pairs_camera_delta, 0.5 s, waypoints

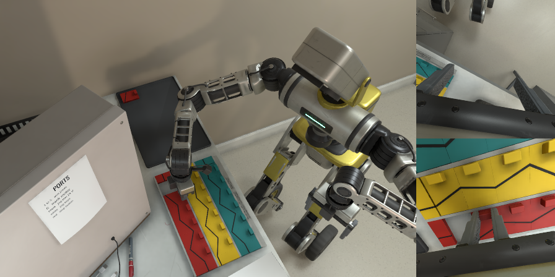R -88 190 1295, -2 61 79, 39 73 -56, 21. L 331 230 1060, -1 61 79, 69 58 -44, 110. Base. Camera 1176, 1 -61 -80

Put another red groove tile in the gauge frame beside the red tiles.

R: position x=+1 y=+1 z=+2 rotation rx=+0.0 ry=+0.6 rz=-0.4 grip=+17 | L: position x=+0 y=+0 z=+0 | base forward=+0 left=+0 turn_left=+0.0
